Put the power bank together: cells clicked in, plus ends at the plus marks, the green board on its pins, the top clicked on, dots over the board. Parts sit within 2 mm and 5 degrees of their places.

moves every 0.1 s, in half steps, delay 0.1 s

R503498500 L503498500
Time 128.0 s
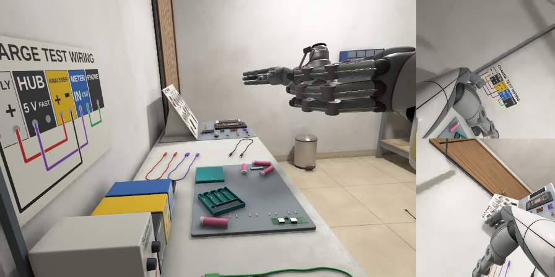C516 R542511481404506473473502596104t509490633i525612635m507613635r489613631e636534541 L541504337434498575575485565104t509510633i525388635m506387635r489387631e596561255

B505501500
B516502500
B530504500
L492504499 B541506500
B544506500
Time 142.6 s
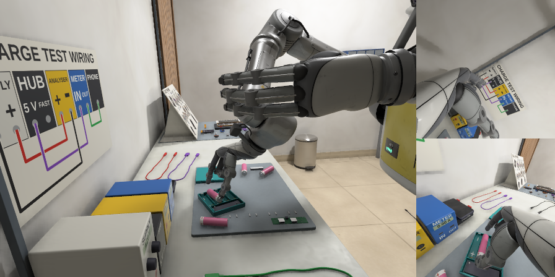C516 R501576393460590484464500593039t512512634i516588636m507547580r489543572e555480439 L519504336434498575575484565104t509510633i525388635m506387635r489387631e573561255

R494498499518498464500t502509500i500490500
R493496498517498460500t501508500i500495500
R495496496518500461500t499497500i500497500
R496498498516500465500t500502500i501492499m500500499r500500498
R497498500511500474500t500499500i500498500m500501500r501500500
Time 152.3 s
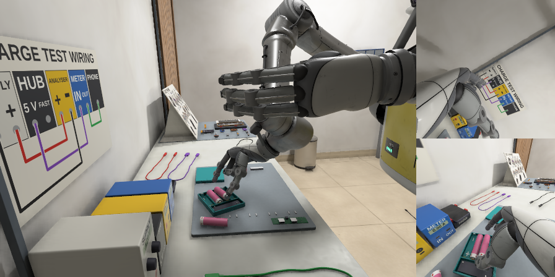C516 R506577395443579476464502593046t512509634i516594636m507548572r489545564e560473433 L519504337434498575575484565104t509510633i525388635m506387635r489387631e573561255

R503498500500500497500t500501500i500499500m500499508r500498507
R501498502503500490500t501504500i500495500
R498496501507500482500t501507500i500492500
R494496499514500469500t502510500i500490500
R493494498520498457500t502510501i500489500
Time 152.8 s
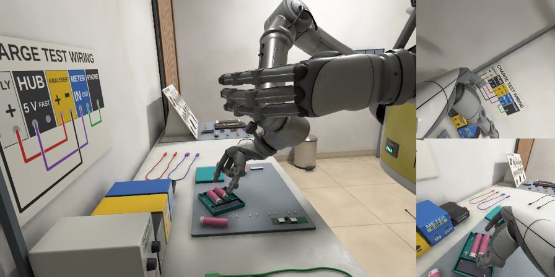C516 R506577395454587481464501593035t513515634i516586636m507547580r489543571e559473435 L519504337434498575575484565104t509510633i525388635m506387635r489387631e573561255

R490494497523498450500t501508501i500495500
R492496496523498450500t499496500
R495498496519500453500t499501499i500494499m500500499
R495498496517500460500t500500499i500498500m500501500
R497498500511498474500t501505500i500499500
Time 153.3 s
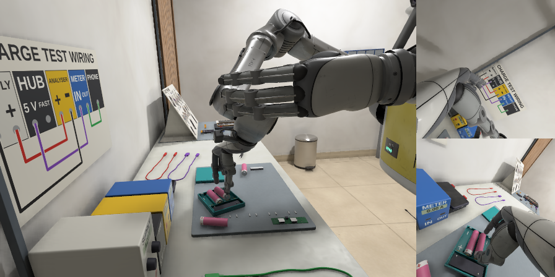C516 R505577395494600499464499593025t514520634i516577635m507547580r489543571e555482435 L519504336434498575575484565104t509510633i525388635m506387635r489387631e573560255

R501500502506498488500i500497500
R502502503t501509499i501491498m500500497r500501498
R501506502t500499500i499500500m500499500r500500501
R501514502t500499500r500500501
R501522502t499496501i499506501
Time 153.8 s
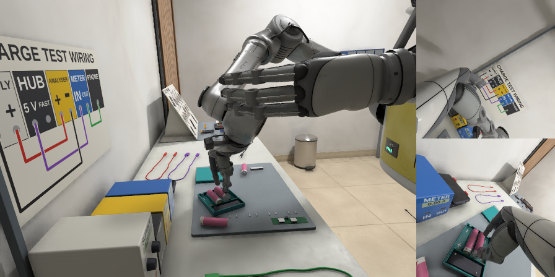C516 R505577395500600502463498593019t515526633i516576635m507547580r489543571e554484434 L519504336434498575575485565104t509510633i525388635m506387635r489387631e573560255

R502524503t499496501
R501516502t499496501
hold
hold
Rt499495501
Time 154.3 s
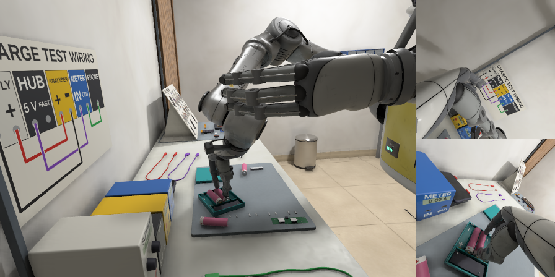C516 R505580395500600501463499593020t514525634i516577635m507546580r489544572e553486433 L519504336434498575575485565104t509510633i525388635m506387635r489387631e573561255

hold
R504508502t499493500i500503500
R504496502t498489500i500507500
R505480504t497484500i500512500
R511466512499504506500t497484500i500513500
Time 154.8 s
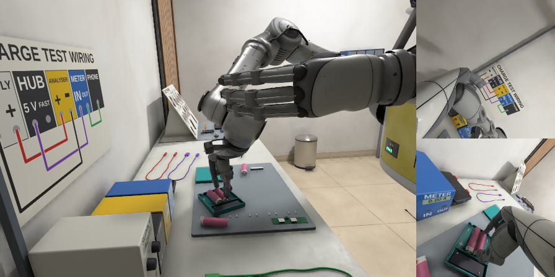C516 R505579395500600502463499593034t513515634i516584635m507546580r489544572e553485434 L518504336434498575575484565104t509510633i525388635m506387635r489387631e573561255

R521462524496510511500t498492500i500510500
R543476553491520522500t499494500i500508500e523452540
R562492581490528533500t500498500
R575498599489536541500
R581500604490540543500
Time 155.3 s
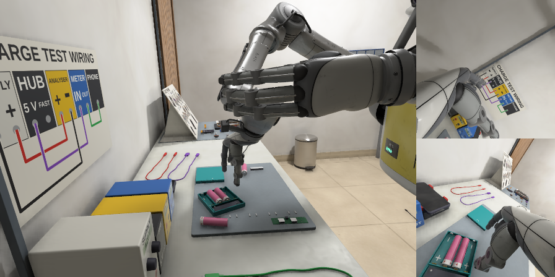C516 R515574409476597496481500598050t511505634i516596635m507546580r489544572e560471445 L519504337434498575575484565104t509510633i525388635m506387635r489387631e572561255

R581502604494540545500
R579504601498540544500
R573504590500538540500e514480489
R560506575503532533500
R537504549503520520500
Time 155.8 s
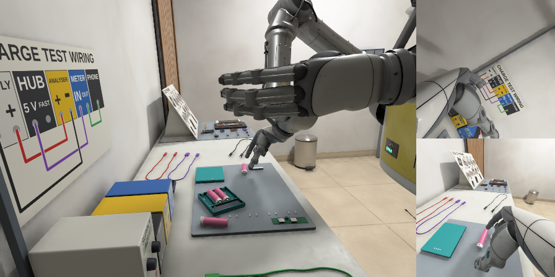C516 R533574433442582505513503599050t511505634i516596635m507546580r489544572e566464448 L519504336434498575575484565104t509510633i525388635m506387635r489387631e573561255

R517502522503510510500
R506500508
hold
hold
hold
hold
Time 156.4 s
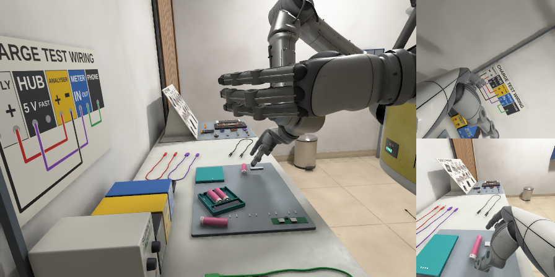C516 R534575436439579509517502598050t511505634i516596635m507546580r489544572e566464446 L519504337434498575575484565104t509510633i525388635m506387635r489387631e573561255

R492506503
R482512506
R472524509
R469534509
R478536504500500500500
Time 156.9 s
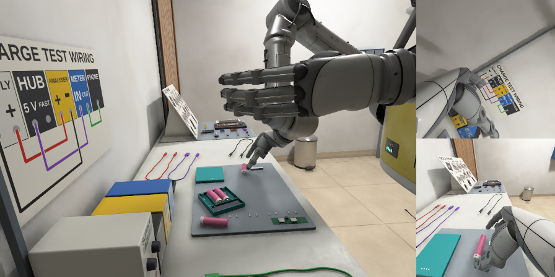C516 R529579438439579509518502598050t511505634i516596635m507546580r489544572e562469447 L519504337434498575575484565104t509510633i525388635m506387635r489387631e573561255

R492528503t500501500i500498500
R501516502t501504500i500495500
Rt501507500i500494500
R501502502t501509500i500495500
R501500502t501504500i500495500
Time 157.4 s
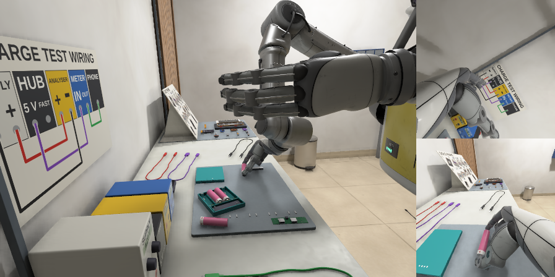C516 R528584438439579509518502598041t512511634i516591635m507546580r489544572e559472446 L519504336434498575575484565104t509510633i525388635m506387635r489387631e573561255

Rt499500500i500497500
Rt500505500i501492500m500501498r500500498
Rt500512499i501487499m500500496r500500497
Rt500514499i501486499r500500497
Rt501515499i501486499m500500497r500500497
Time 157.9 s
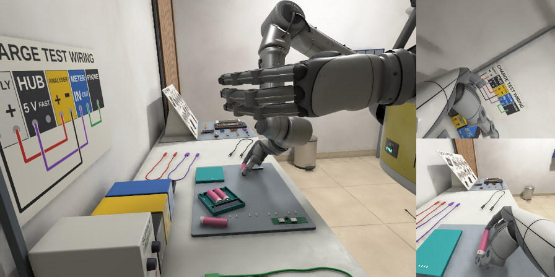C516 R527584438439579509518502598039t512512634i516588635m507547577r489544569e559472446 L519504337434498575575484565104t509510633i525388635m506387635r489387631e573561255

Rt501515499i501486499m500500497r500500497
R502496503t501515499m500500497r500500497
R502486503t501515499m500500497r500500497
R503474500t501515499m500500497r500501497
R502460496500498500500t501515499m500500497r500501497e522470506
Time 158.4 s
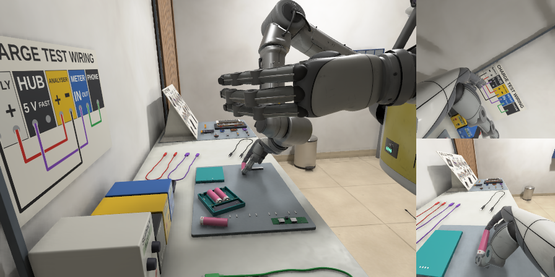C516 R527581438439579509518502598039t512512634i516588635m507547572r489544564e561470447 L519504337434498575575484565104t509510633i525388635m506387635r489387631e573561255

R498452487500494500500t501514499m500500497r500501497e525466503
R485462461500484500500t501514499m500501497r500501498e519476488
R471480432500472500500t501514499e507492470
R460494407500462500500t501514499m500501499r500502499e499504456
R456496395500458500500t501514499
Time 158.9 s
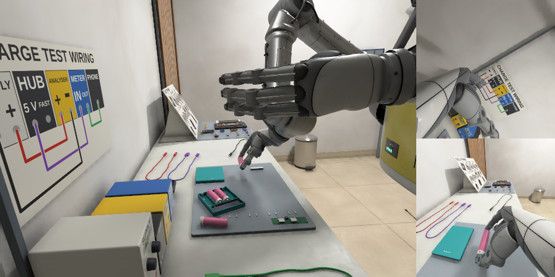C516 R522574424439579499500502600040t512512634i516588635m507548568r489546561e565465442 L519504336434498575575484565104t509510633i525388635m506387635r489387631e573561255

R455500391500456503500t501515499
R458502394500456503500t501515499
R466502413498462501500t501514499
R476500438498472501500t501514499
R486500468498484501500t501514499e498506487
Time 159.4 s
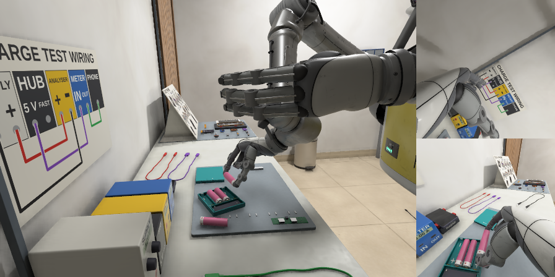C516 R512575399443579479467501594040t512512634i516588635m507548568r489547560e563468433 L519504336434498575575484565104t509510633i525388635m506387635r489387631e572561255

R496500491t501514499
Rt501514499
Rt501514499
Rt501514499
Rt501514499
Rt501514499
R503498500t501514499
Rt501514499
R503502500t501514499
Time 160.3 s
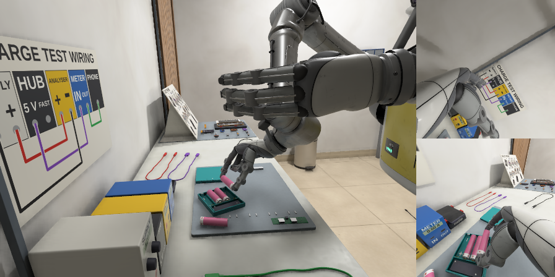C516 R511575398443579477465501594040t512512634i516588635m507548568r489547560e563468432 L519504336434498575575484565104t509510633i525388635m506387635r489387631e573561255

R501508502t501514499
R501516502t501514499
R501522502t501514499
R504522502t501514499
R504518502t501514499
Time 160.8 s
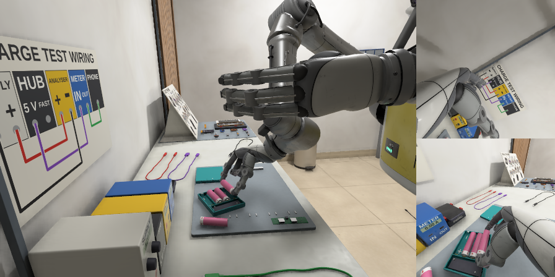C516 R511580398443579477465501594040t512512634i516588635m507548568r489547560e561472430 L519504336434498575575484565104t509510633i525388635m506387635r489387631e573561255

R503512500t501514499
R501506502t501511499i501489499
Rt500504500i500496500
R502496503t500499500i500501500
R502488503
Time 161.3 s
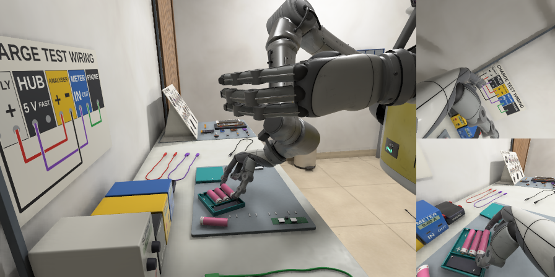C516 R511581398443579477465501594041t512511634i516589635m507548568r489547560e561473430 L519504336434498575575484565104t509510633i525388635m506387635r489387631e573561255

R503480500i500501500
R503476500t500499500i500501500
R503478500t500498500i500502500
R501486502i500502500
Ri500503500m500499504r500498503
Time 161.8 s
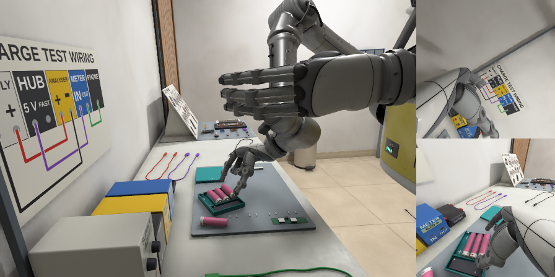C516 R511577397443579477465501594045t512509634i516592635m507548568r489547560e562470432 L519504336434498575575484565104t509510633i525388635m506387635r489387631e573561255

R502498503m500499507r500499505
Rt500499500m500498508r500499506
Ri500498500m500500508r500498508
R500496500502498493500t500502500i500494500
R497496500507498482500t501506500i500491500
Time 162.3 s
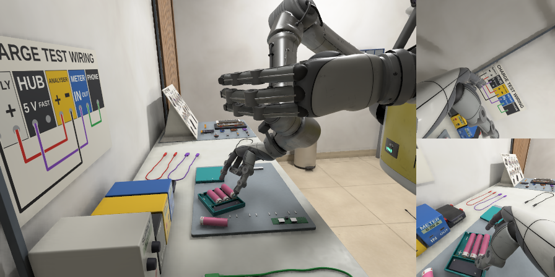C516 R511577397444580478464501593044t512509634i516591635m507547579r489544570e562470432 L519504336434498575575484565104t509510633i525388635m506387635r489387631e573561255

R494496499515500466500t502509500i500490500
R493496498520500457500t502509500i500494500
R492494496523498450500t501508500i500495500
R492496496521498449500t499497500i500498500
R495496496519498453500t499501499i500493499m500500499r500500499
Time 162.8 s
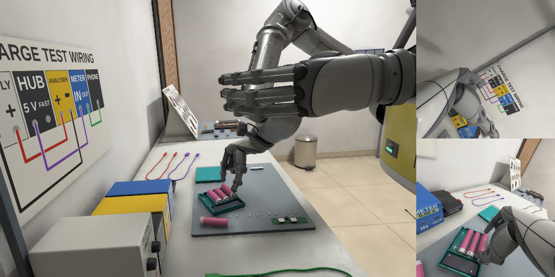C516 R510577397478597493464499593029t513519634i516581635m507547580r489543571e559474436 L519504336434498575575484565104t509510633i525388635m506387635r489387631e573561255

R496498498517498460500t500499500i500499500m500500501r500500501
R497498500511498474500t501504500i500499500
R500500500505498486500t501505500r500500501
R501504502t500504500i500496500m499500500r500500499
R504508502500500500500t501508499i501490499m500500497r500500497
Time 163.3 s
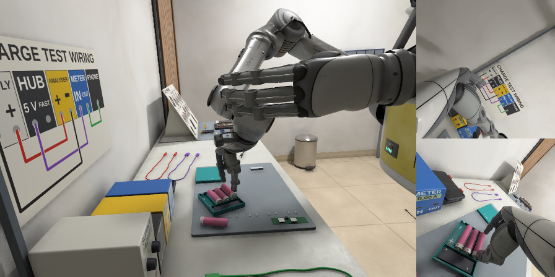C516 R510577397500600502462498593024t514522634i516578635m507547580r489543572e556480435 L519504336434498575575484565104t509510633i525388635m506387635r489387631e573560255

R503514500t500499500i499500500m500500499r500500499
R501518502t500499500i500504500m500500501r500500501
R501518502
R502516503i500506501
R502510503i499505501
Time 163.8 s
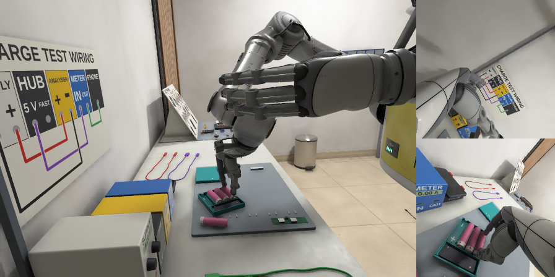C516 R510580397499600501463498593020t514525633i517575635m507547580r489543571e555482435 L519504336434498575575484565104t509510633i525388635m506387635r489387631e573561255

Rt500497501i499505501
Rt499496501i498505501
Ri499506501
R502508503t499494501i499507500
R502496503t498490501i499511500e503496490
R501480502501500502500t497485501i499515500
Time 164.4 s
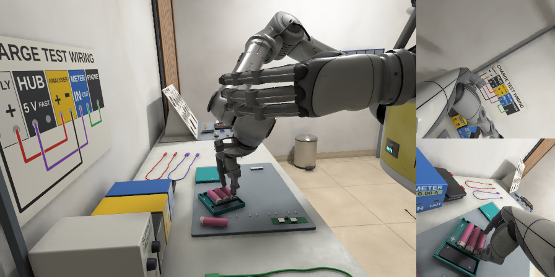C516 R510580397500600501463499593027t514522634i516583635m507547580r489543571e555481435 L519504337434498575575484565104t509510633i525388635m506387635r489387631e573561255

R501468494499492506500t497483500i500510500
R499464486496480511500t499490499i501507500
R492476466486456521500t499494499i501505500
R483490448477434530500
R476500435467420533500t500499500
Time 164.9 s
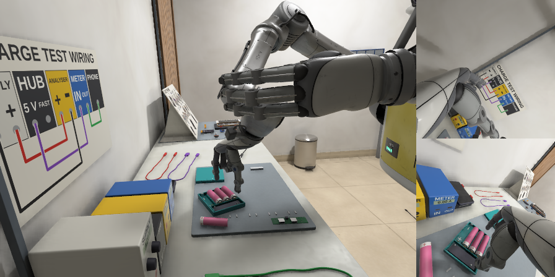C516 R507574390487599491438499578050t511505634i516596636m507547580r489543571e559474437 L519504336434498575575484565104t509510633i525388635m506387635r489387631e573561255

R474504432462414529500
R476506438460420523500
R479506448462432516500
R487502470473456508500
R493500488486480505500
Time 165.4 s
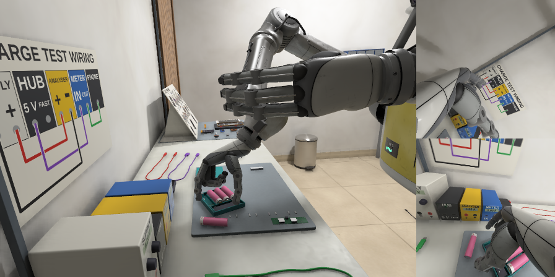C516 R501575374489588454404502527050t511505634i516597635m507547580r489543571e556477453 L518504337434498575575484565104t509510633i525388635m506387635r489387631e573561255

R500498497494494502500
hold
hold
R501500502
hold
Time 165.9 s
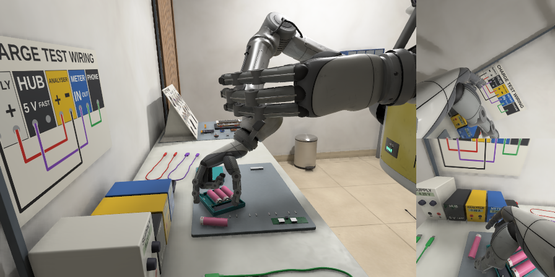C516 R501575373489587451403502525050t511505634i516597635m507547580r489543571e556478454 L519504337434498575575484565104t509510633i525388635m506387635r489387631e573561255

hold
hold
R501504494e498504487
R499512488
R497522480
R496530478
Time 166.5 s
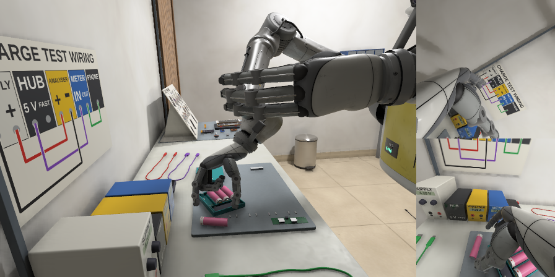C516 R500577371489587451403502525050t511505634i516597635m507547580r489543571e555480451 L519504336434498575575484565104t509510633i525388635m506387635r489387631e573561255

R498532484500500503500
R500528493t500502500i500499500
R503518500t501505500i500495500
Rt501508500i500492500
R504500502t501504500i500495500
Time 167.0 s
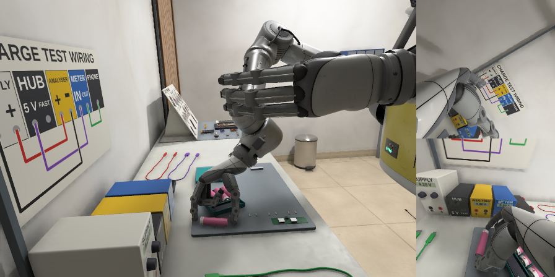C516 R499584368489587451403501524045t512509634i516593636m507547580r489543571e552485448 L519504337434498575575484565104t509510633i525388635m506387635r489387631e572560255

Rt501504500i500495500
Rt500502500i500497500
Rt500507500i500492500m500500498r500500498
Rt500513499i501486499m500500496r500500497
Rt500514499i501486499r500500497
Rt500514499i501485499m500500497r500500497
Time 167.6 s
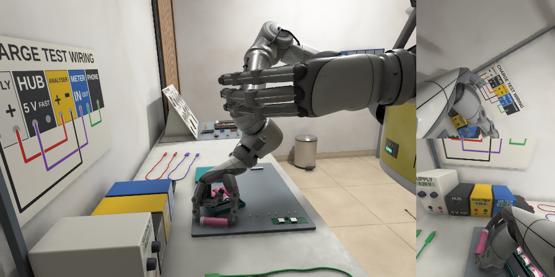C516 R499584368488587451403501525039t512512634i516589636m507547577r489544569e552485448 L519504336434498575575484565104t509510633i525388635m506387635r489387631e573561255

Rt500515499m500500497r500500497
R503496500t500515499m500500497r500500497
R503486500t500515499m500500497r500501497
R501474502t500514498m500500497r500501497
R502456503500504500500t500514498m500500497r500501497
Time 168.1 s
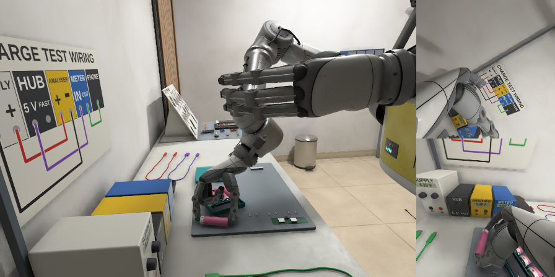C516 R499582368488587451403501525039t512513634i516589636m507547572r489544564e553484449 L519504336434498575575484565104t509510633i525388635m506387635r489387631e573561255

R504446505502510499500t500514498m500500497r500501497e520462493
R505458506506528495500t500514499m500501497e519464466
R504474509511550492500t500514499r500501498
R506488511513566488500t500514499m500501498r500501499
R508494514514576485500t500515499
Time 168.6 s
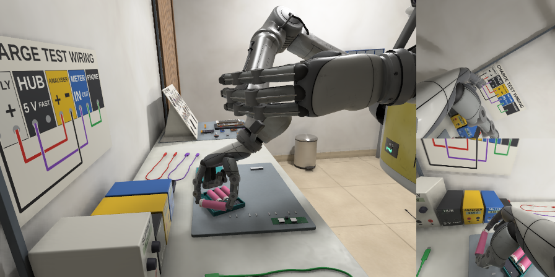C516 R499573370479590462416503554040t512512634i516588636m507548568r489546560e557476440 L519504336434498575575484565104t509510633i525388635m506387635r489387631e573561255

R509498518513580480500t500515499
R509496518507580477500t500515499
R510496520502578476500t500515499
R508496521497578477500t500515499
R507496522495578476500t500515498
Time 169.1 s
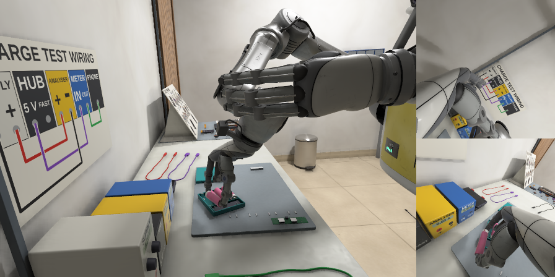C516 R501573375478596482472512595040t512512634i516588636m507548567r489546560e555483427 L519504336434498575575484565104t509510633i525388635m506387635r489387631e572560255

R507498522493578478500t500515498
R504498522492578479500t500515498
R504500522492576479500t500514499
R503498520491576482500t500514499
R500500520490576483500t500514499
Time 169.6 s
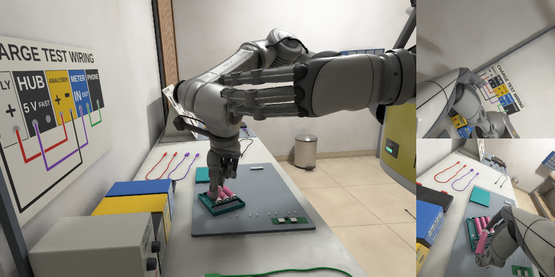C516 R502572381486598488542517589040t512512634i516588636m507548567r489546560e550496427 L519504336434498575575484565104t509510633i525388635m506387635r489387631e572560255

R499500518488576484500t500515499
R500500520487576482500t500515499e482550519
R499500518485576484500t500515499
R498500517485576486500t499514498
R496502518482576486500t499514498
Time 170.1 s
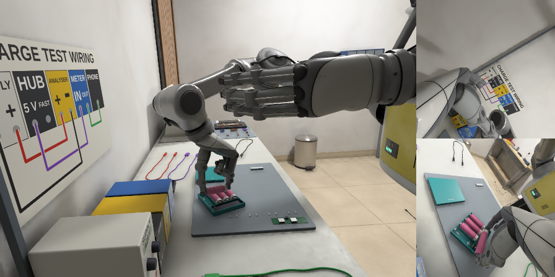C516 R501572384490598484591515540040t512512634i516588636m507548567r489546560e546507434 L519504336434498575575484565104t509510633i525388635m506387635r489387631e572560255

R495502516480576487500t499514498
R494502515479578488500t499514499
R494502515477578490500t499514499
R494502515476578491500t499515499
R495502514474578495500t499515499
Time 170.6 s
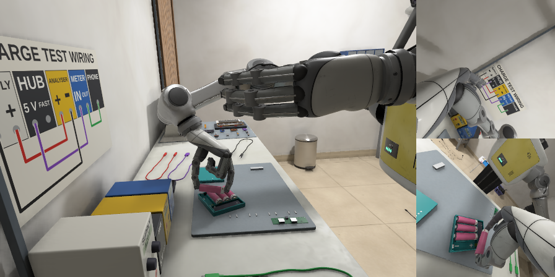C516 R499573387486596475595506470040t512512634i516588636m507548567r489546560e544512458 L519504337434498575575484565104t509510633i525388635m506387635r489387631e573561255

R497502512473578501500t499515499e525502622
R498502514474580505500t499515498e532502621
R501502514477578510500t499515498e538500614
R504504512480574513500t499515498e538494594
R506502508484556512500t499514499e531490564
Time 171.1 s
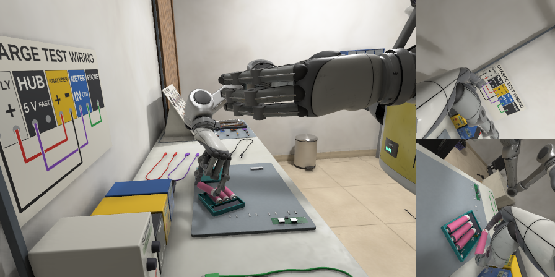C516 R496575390463589475553498415040t512512634i516588636m507548567r489546560e552510486 L519504337434498575575485565104t509510633i525388635m506387635r489387631e573561255

R504500505489538508500t499514499e519490536
R502500503494518505500t499514499
Rt499515499
Rt499515498
Rt499515498
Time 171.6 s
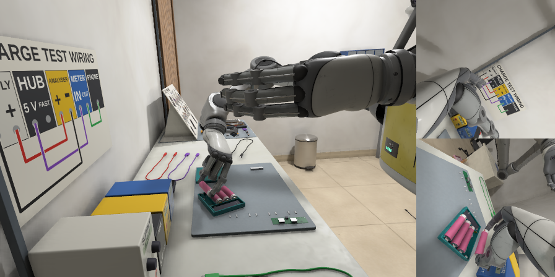C516 R496575391456587478538495408040t512512634i516588636m507548567r489546560e555508491 L519504336434498575575484565104t509510633i525388635m506387635r489387631e573561255

Rt499515498
Rt499514499
Rt499514499
Rt499514499
Rt499515499
R503502500t499515499
R503508500501502502500t499515498
R501516502t499515498
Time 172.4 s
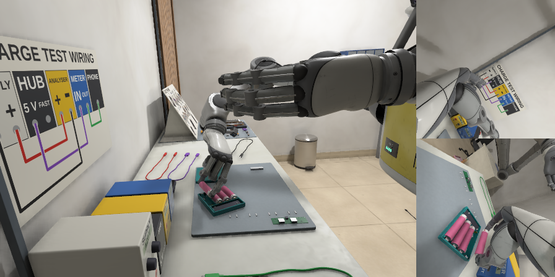C516 R496576390455587478538496408040t512512634i516588636m507548567r489546560e555509491 L519504337434498575575484565104t509510633i525388635m506387635r489387631e573561255

R502522503t499515498
R502524503t499514499
R502520503t499514499
R501510502t499514499
R503504500t499511499i501489499
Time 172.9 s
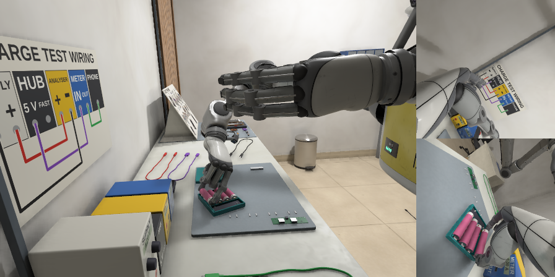C516 R496581391455587478537496407040t512512634i516588636m507548567r489546560e554512491 L519504337434498575575484565104t509510633i525388635m506387635r489387631e573561255

R503498500t499504500i500496500
R504496502t500499500i500501500
R503486500
R503480500i500501500
R501476502t500499500i500501500
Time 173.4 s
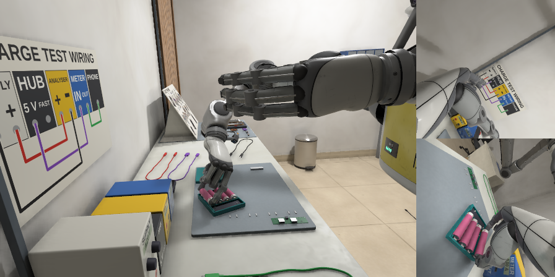C516 R496580390455587478537496407043t512510634i516590636m507548567r489546560e555511491 L519504337434498575575484565104t509510633i525388635m506387635r489387631e573561255

R502478503t500497500i500503500
R502484503
Rt500499500m500499504r500499504
Ri500501500m500498507r500499506
Rm500498508r500499506
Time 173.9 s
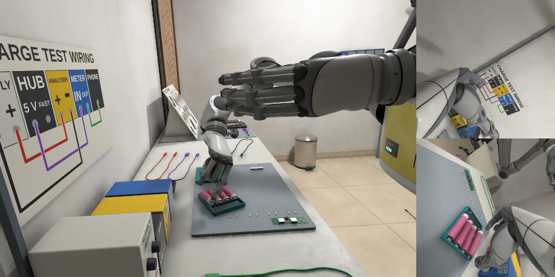C516 R496577391455587478537496407046t512508634i516593636m507547571r489545564e555509491 L519504337434498575575484565104t509510633i525388635m506387635r489387631e573561255

Rm500500509r500498508
R501498502504500495500t501504500i500496500
R500496500508500487500t501507500i500493500
R496494498511500474500t502510500i500490499
R495496496515500466500t502510500i500489499
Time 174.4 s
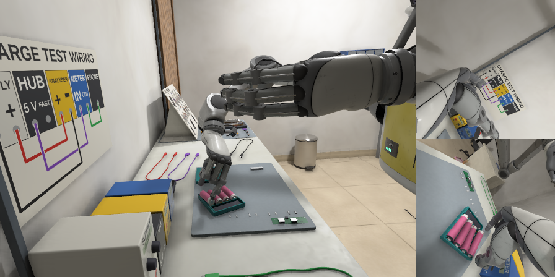C516 R496577391464591482537497407036t513515634i516586636m507547580r489543572e553507486 L519504337434498575575484565104t509510633i525388635m506387635r489387631e573561255

R493496498518500461500t501508500i500495500
R493496498520498460500t500501500i500496500
R494496499517498462500t500500501
R496498501514500469500t500501500
R498498501510500480500i500498500
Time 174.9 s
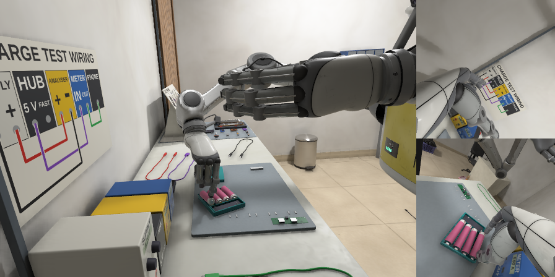C516 R495577390496600496537498407026t514521634i516579635m507547580r489543572e547507469 L519504336434498575575484565104t509510633i525388635m506387635r489387631e573561255

R500498500506500491500t501507498i501492499m500500498r500500498
R503500500t500501500i500501500m500501500r500500499
R501506502t500505500i500497500m500500499
R504516502t499498501i499503501m500500501r500500501
R504520502
